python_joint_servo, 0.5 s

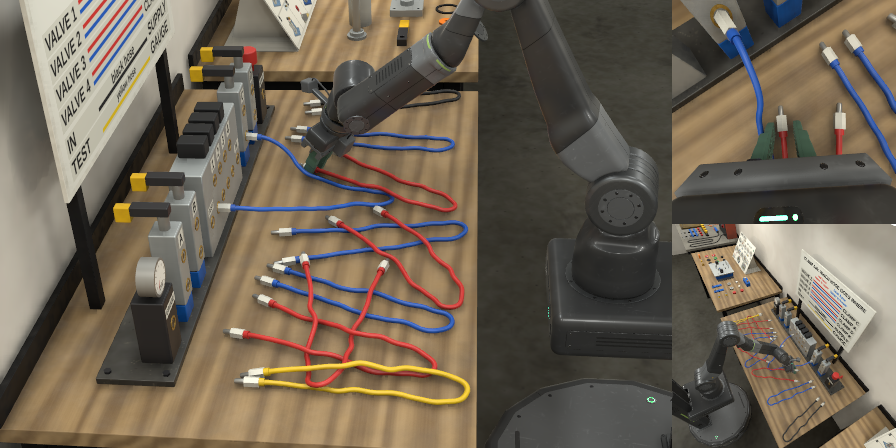R joints 8 37 93 -24 26 41, 621 -180 15, 42 -24 -88, -50 -87 0, 26. Torso joints 324. Base. Camera 302 1563 1025, 14 -83 -54, -99 -13 -5
arm.servo_j([0.142, 0.642, 1.615, -0.415, 0.448, 0.714])
arm.gripper.move(0.026)
torso.move(0.324)
base.move(0.000, 0.000, 0.000)

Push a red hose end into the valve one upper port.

arm.servo_j([0.140, 0.644, 1.612, -0.414, 0.451, 0.714])
arm.gripper.move(0.000)
